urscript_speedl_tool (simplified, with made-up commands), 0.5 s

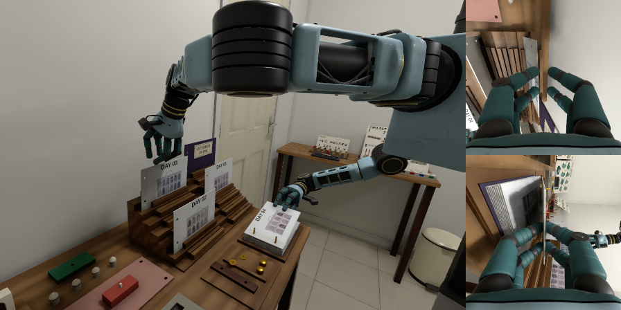R 201 391 708, -63 17 -76, -8 -99 -15, 0, tips 19 -5 130, 19 7 131, -19 7 130, -19 -5 130. L -193 197 602, -33 92 20, -79 -39 47, 12, tips 18 14 131, 19 -14 131, -19 -14 131, -19 14 131. Base. Camera 454, 2 28 96, 100 -8 0

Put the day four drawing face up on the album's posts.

right: speedl(in_tool([0.002, -0.012, 0.011, 0.51, 0.01, 0.05]), a=5)
right: rq_move(228)
right: set_thumb([0.000, -0.050, 0.019])
right: set_index([0.000, 0.065, 0.035])
right: set_middle([0.000, 0.064, 0.032])
right: set_ring([0.000, -0.063, 0.031])
left: speedl(in_tool([-0.003, -0.023, 0.044, 0.00, 0.00, 0.00]), a=5)
left: rq_move(229)
left: set_thumb([0.000, 0.000, 0.000])
left: set_index([0.000, 0.000, 0.000])
left: set_middle([0.000, 0.000, 0.000])
left: set_ring([0.000, 0.000, 0.000])
set_base([0.000, 0.000, 0.000])
